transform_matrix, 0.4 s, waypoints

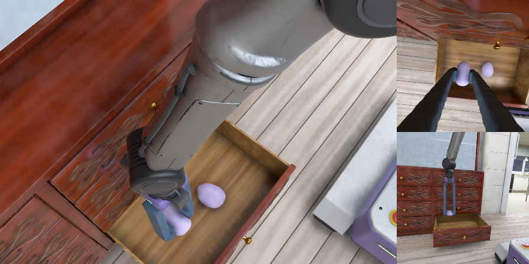R 602 -513 288, -2 1 -100, -100 0 2, 42. Camera 737 -325 1276, -33 -27 -91, -64 77 0
matrix: 0.002 -1.000 -0.015 0.602 -1.000 -0.002 0.012 -0.513 -0.012 0.015 -1.000 0.288; gripper: 0.042

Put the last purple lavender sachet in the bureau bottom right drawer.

matrix: 0.002 -1.000 -0.001 0.600 -1.000 -0.002 -0.001 -0.512 0.001 0.001 -1.000 0.165; gripper: 0.040
